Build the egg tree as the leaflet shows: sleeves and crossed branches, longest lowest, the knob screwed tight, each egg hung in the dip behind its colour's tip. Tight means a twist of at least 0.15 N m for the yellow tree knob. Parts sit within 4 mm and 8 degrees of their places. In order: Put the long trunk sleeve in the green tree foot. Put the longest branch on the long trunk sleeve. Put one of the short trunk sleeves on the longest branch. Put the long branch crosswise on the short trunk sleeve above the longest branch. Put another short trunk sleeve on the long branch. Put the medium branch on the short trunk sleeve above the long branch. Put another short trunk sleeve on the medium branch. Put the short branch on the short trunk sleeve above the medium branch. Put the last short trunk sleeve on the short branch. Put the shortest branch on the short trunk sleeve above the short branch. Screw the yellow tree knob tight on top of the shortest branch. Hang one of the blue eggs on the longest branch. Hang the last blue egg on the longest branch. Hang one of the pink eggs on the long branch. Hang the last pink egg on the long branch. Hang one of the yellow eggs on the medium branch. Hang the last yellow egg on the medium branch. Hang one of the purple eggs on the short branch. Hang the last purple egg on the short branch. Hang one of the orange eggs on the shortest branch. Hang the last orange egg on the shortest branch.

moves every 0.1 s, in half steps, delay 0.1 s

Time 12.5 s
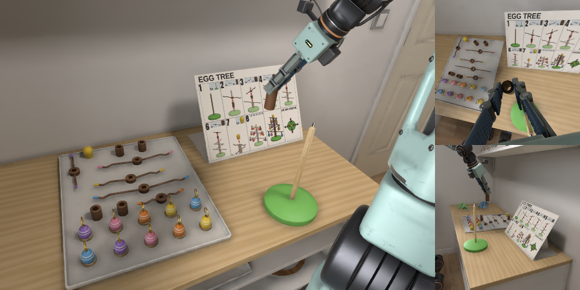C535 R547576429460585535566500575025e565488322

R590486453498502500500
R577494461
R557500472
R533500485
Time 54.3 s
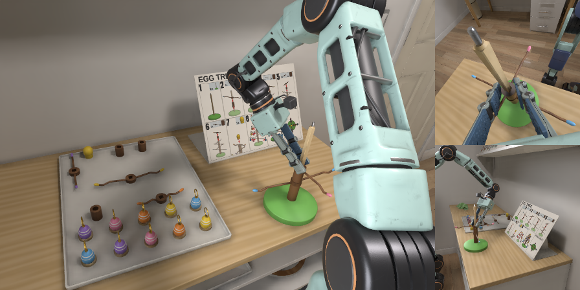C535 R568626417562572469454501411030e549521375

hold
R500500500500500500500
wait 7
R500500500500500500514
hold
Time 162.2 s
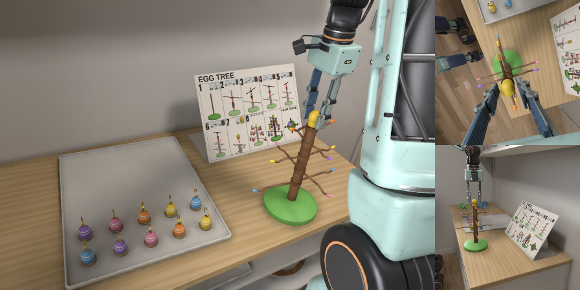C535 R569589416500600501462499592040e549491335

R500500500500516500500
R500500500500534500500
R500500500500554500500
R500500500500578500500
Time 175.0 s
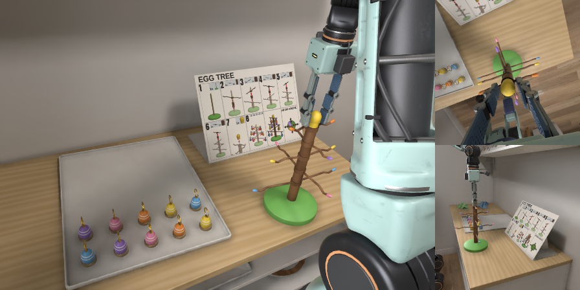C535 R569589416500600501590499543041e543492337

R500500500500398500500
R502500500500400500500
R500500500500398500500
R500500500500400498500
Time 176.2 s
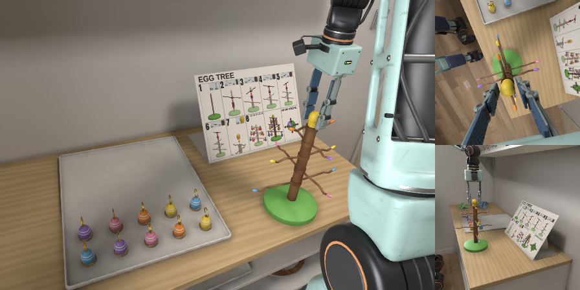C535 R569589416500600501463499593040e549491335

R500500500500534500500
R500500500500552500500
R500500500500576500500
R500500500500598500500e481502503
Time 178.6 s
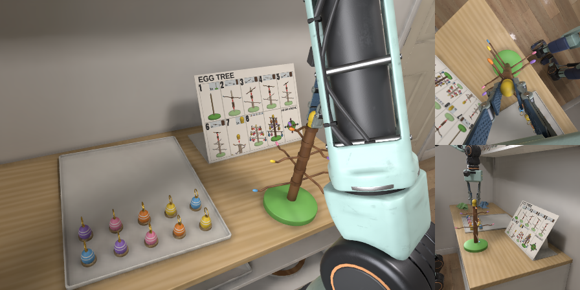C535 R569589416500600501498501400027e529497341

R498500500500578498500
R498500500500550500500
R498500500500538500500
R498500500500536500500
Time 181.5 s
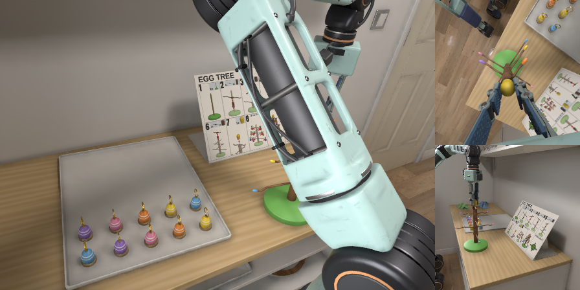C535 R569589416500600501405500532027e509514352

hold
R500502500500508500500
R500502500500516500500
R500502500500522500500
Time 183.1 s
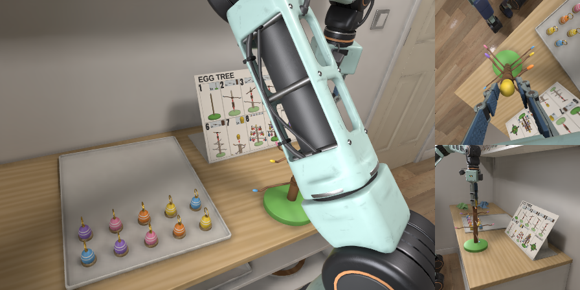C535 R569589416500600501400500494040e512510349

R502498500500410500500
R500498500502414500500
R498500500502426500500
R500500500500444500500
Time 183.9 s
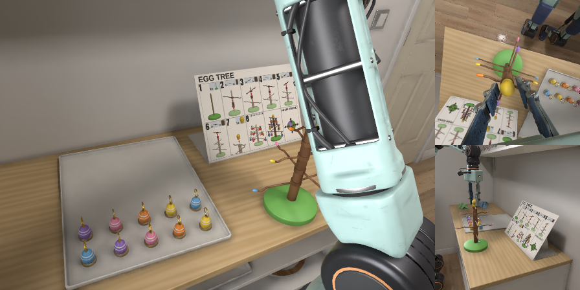C535 R569589416500600501446501416040e522501343

R500500500500502498460
hold
R500500500500500500500
hold
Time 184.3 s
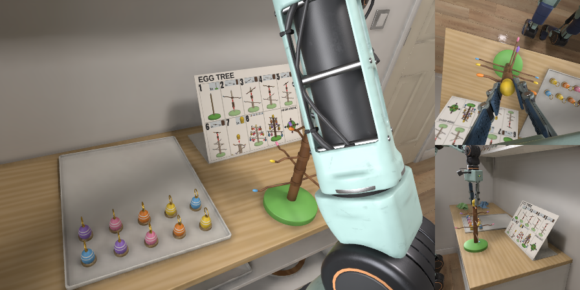C535 R569589416501600501445502416028e522501343

hold
hold
hold
R500500500500508500500
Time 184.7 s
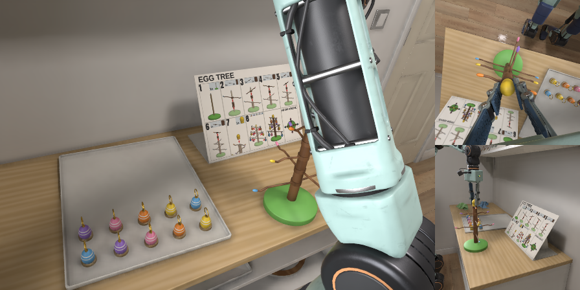C535 R569589416500600501446501416027e522501343

R500500500500518500500
R500500500500522500500
R500500500500520500500
R500500500500514500500
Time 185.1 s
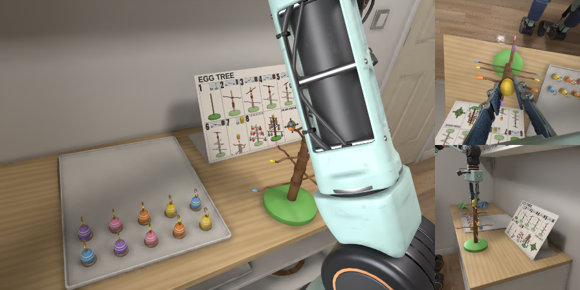C535 R569589416500600501436501423027e521501344

hold
hold
R500500500500506500500e491506505
R500500500500516500500
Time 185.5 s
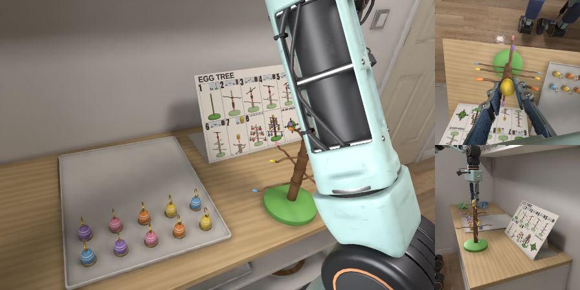C535 R569589416500600501433501426027e520502344

R500500498500534500500
R500500498500550500500
R500500500500554500500
R498500500500546500500
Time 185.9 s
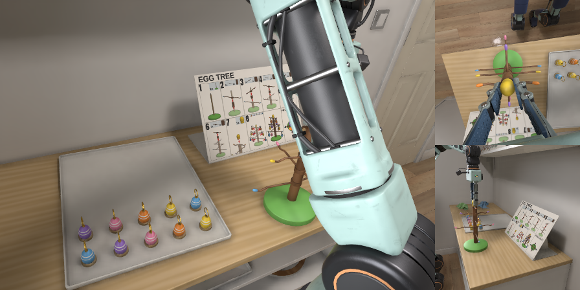C535 R569589416500600501415501448027e517504346

R498500500500534500500
R500500500500490500500
hold
hold
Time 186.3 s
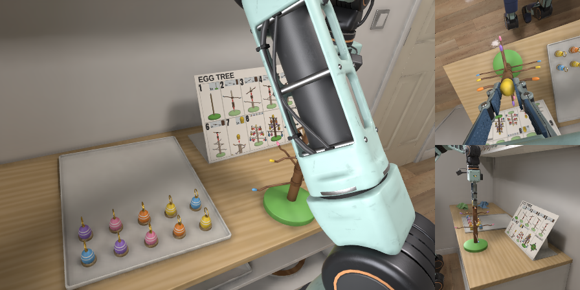C535 R569589416500600501410501456027e515506347

hold
hold
R500500500500512500500
R500500500500526500500
R500500502500534500500
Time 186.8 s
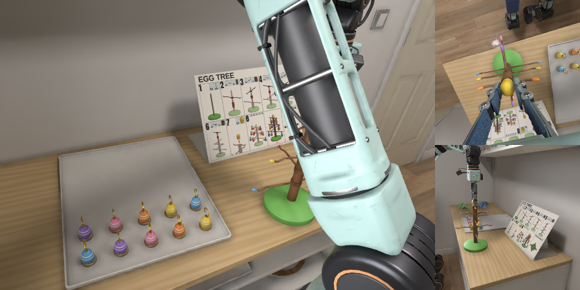C535 R569589416500600501410501456027e516506346

R500500502500536500500
R502500500500534500500
R502500498500528500500
R502500498500518500500
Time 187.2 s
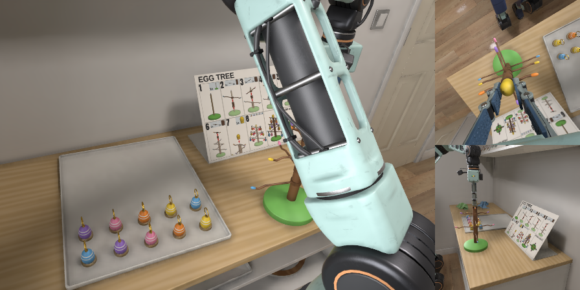C535 R569589417500600501402501480027e513508348

hold
R500500500
hold
R500500500500502500516
hold
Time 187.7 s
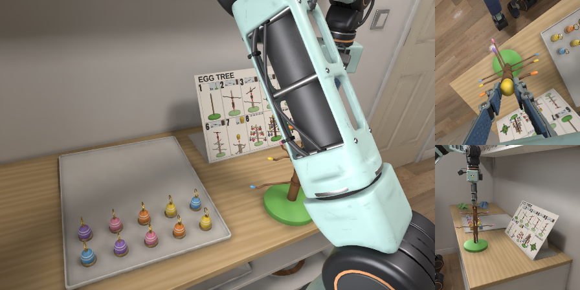C535 R569589416500600501401500487027e513508348

R500498500
hold
hold
hold
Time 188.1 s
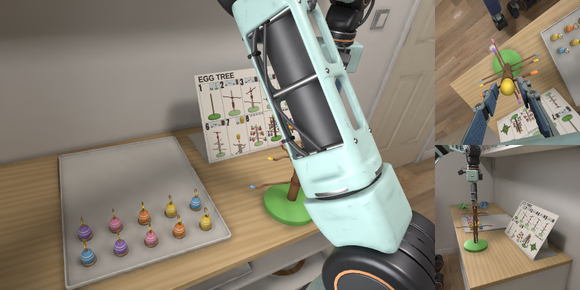C535 R569589416500600501401500488044e513508348

R500494500
R500474500
R498456500
R494448497500498500500
R487452494498494500500e498492486
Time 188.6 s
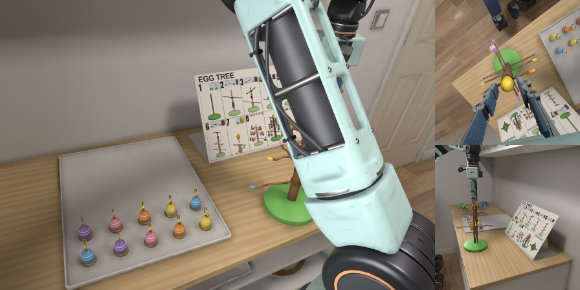C535 R569584416500600501401500488044e514507347

R470476487496486499500
R451504478494480499500
R430528467494472499500
R415538461492466497500
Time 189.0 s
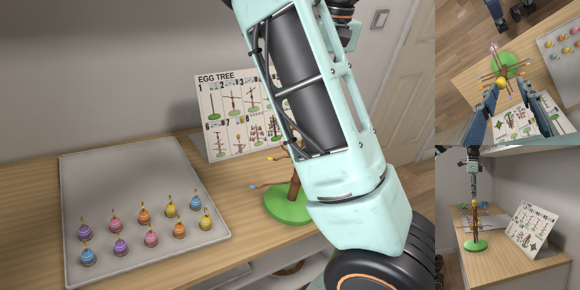C535 R562579414501600499402501479044e511505342

R407540458492464497500
R407542460492462497500
R407542458490462497500
R405542457490462497500e463512452
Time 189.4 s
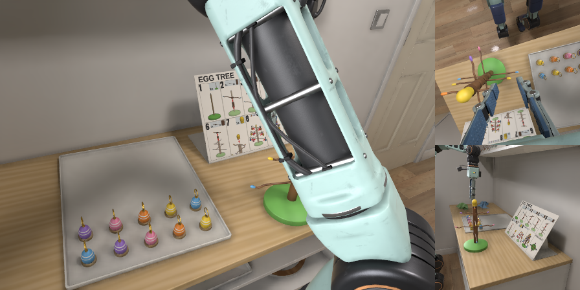C535 R543587405504600495411501453044e503505330

R405542457493462495500
R407542458493464495500
R407542458493464495500
R409542460493464495500
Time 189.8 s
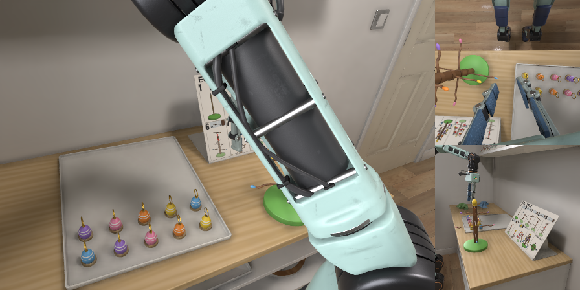C535 R525595397510599491426501433044e495508319

R407542458495462495500
R407542458495462495500
R407542458495462495500
R409542460495464493500
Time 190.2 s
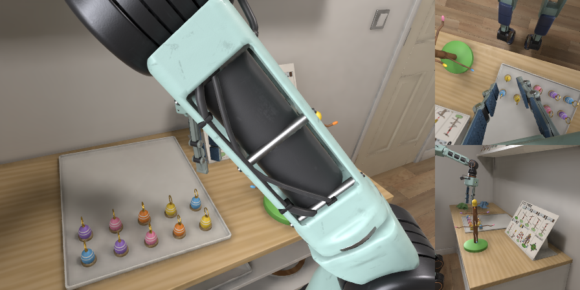C535 R504605388517598490448501415044e489511310

R409542460497464493500e467534463
R409544460497464493500
R409546460499462494500
R411546462499462494500
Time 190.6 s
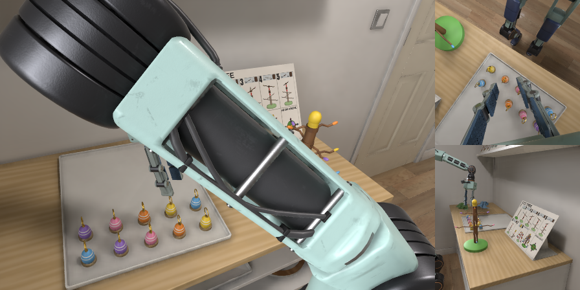C535 R481615379527596494477500403044e482519302

R411548460499464494500
R411550462499464494500
R411552462499462494500
R413552463501462494500
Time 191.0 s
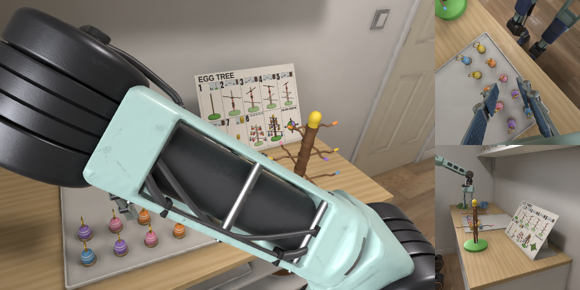C535 R462626370533594502505500400044e476528296

R415554463503464494500e474558474
R419552463503464494500e473562478
R432546469501470494500
R449534478500478498500
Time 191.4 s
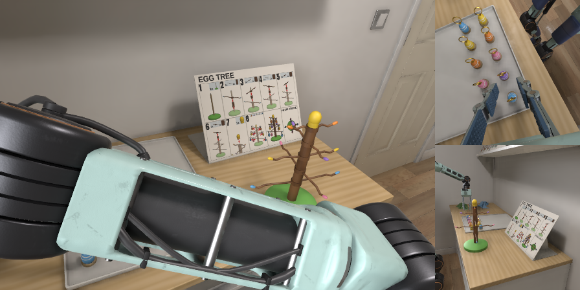C535 R443637362537592513533500406044e470541291

R473518490502488500500
hold
hold
hold
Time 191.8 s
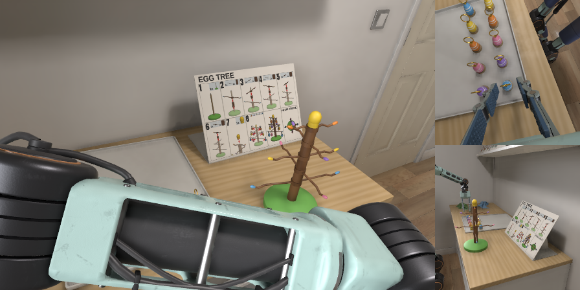C535 R436642359538591518543500410044e468546290

hold
R503524509500502500500
R506546515500504500500
R508554513
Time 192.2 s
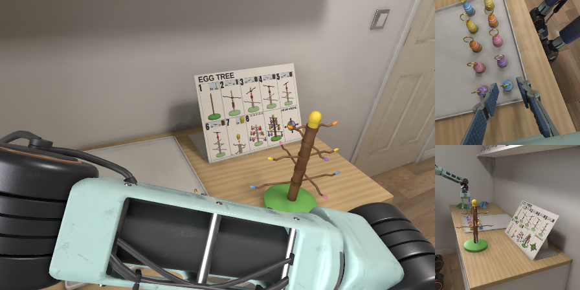C535 R436643360537591517542500409044e468547291

R505548509500502502500
R503542505
R500536502
R500520500
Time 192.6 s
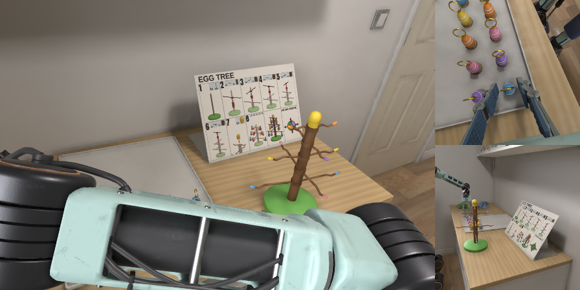C535 R437654362537591516540500409044e466553294

hold
R500500500
hold
R500500500500500500473
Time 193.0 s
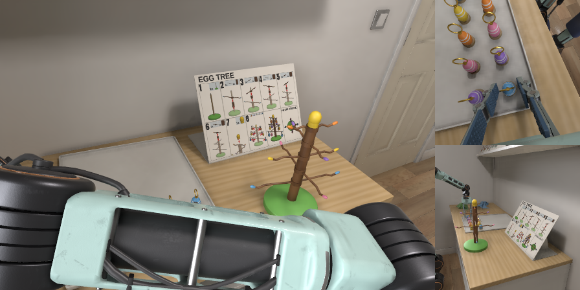C535 R437657362537591517540500409044e466554294

hold
hold
hold
hold
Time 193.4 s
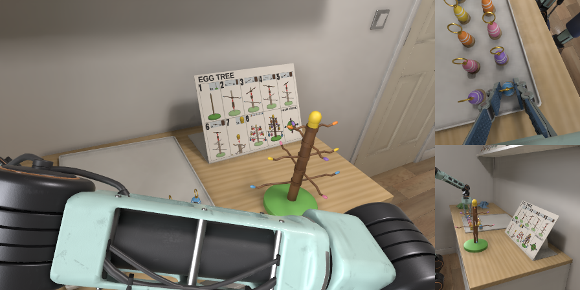C535 R437657362537591516540500409028e466554294

hold
hold
hold
R500470500
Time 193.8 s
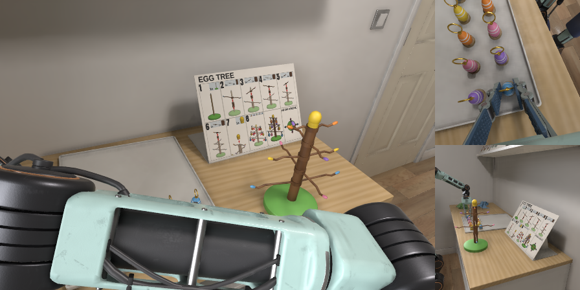C535 R437657362537591517540500409027e466554294

R504442503
R521430509e514456490
R540438518
R563444528500502498500
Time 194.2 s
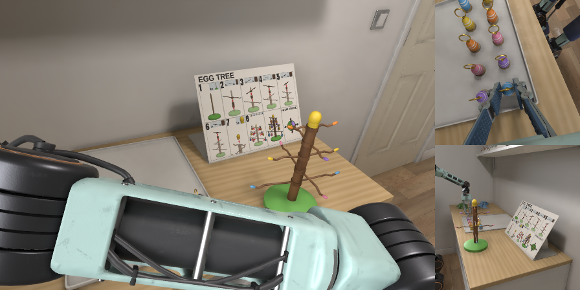C535 R438649363536592517541500409027e468548292

R579450536500504498500
R589460542
R592466544500504498500
R596474545500504498500e516464513
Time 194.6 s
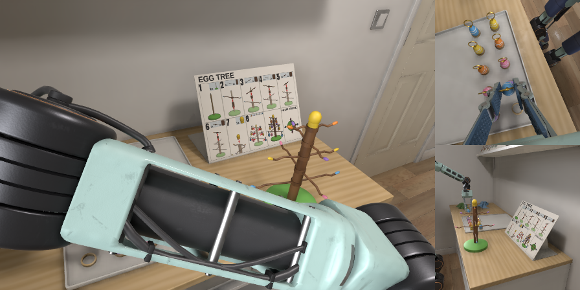C535 R452637369537592516539500408027e473535292

R595480543500504498500e514470514
R596490545500504498500e513474522
R598498547e512478530
R596506545500504500500e509484536
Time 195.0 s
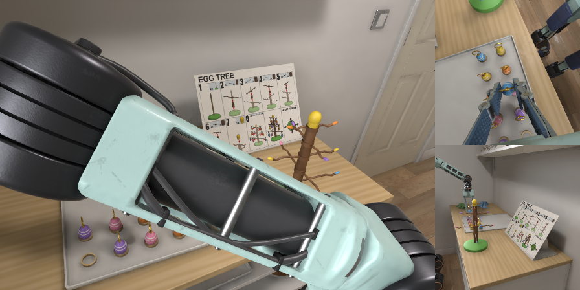C535 R476632380538592514536500407027e476528296

R598512545
R598522545
R595528543500504498500
R591528542
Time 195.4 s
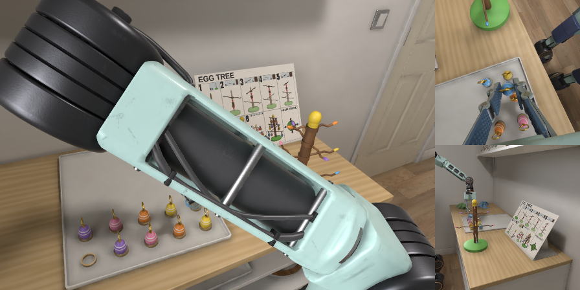C535 R498635390538592513534500406027e478525306

R593530542502502500500
R593530542502502500500
R587528541500504500500
R572522533
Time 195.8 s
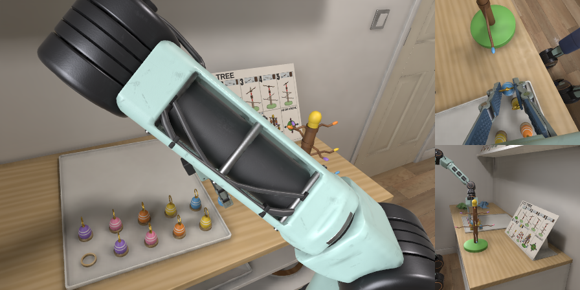C535 R518642399539591513532500405027e480525320

R553516524
R526508512502500500500
hold
hold
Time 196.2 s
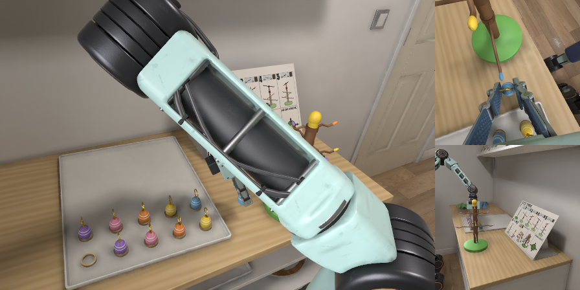C535 R530646404539591512530500405027e483526331

hold
R515502508500502500500
R530506517
R536512518
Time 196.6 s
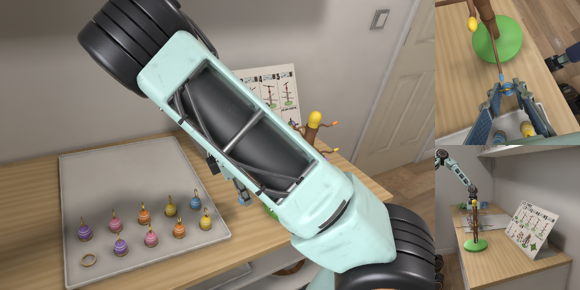C535 R531646405539591512530500405027e483526332

R534514513
R527514508
R519512505
R510508501
